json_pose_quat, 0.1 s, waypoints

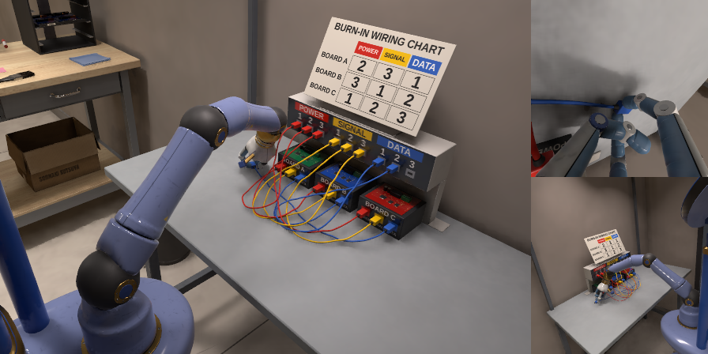R 659 266 873, 18 50 -85, 27 81 53, 22, tips 0 28 100, 15 5 143, -13 4 143. Base. Camera -133 -618 1569, 59 61 -53, 73 -68 3
{"arm": {"position": [0.659, 0.266, 0.873], "rotation": [0.049, 0.157, 0.949, 0.270], "gripper": 0.022, "thumb": [0.000, 0.028, 0.100], "index": [0.015, 0.005, 0.143], "middle": [-0.013, 0.004, 0.143]}, "base": [0.000, 0.000, 0.000]}

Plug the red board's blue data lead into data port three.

{"arm": {"position": [0.639, 0.251, 0.890], "gripper": 0.008, "index": [-0.002, 0.004, 0.135], "middle": [0.003, 0.003, 0.134]}, "base": [0.000, 0.001, 0.000]}
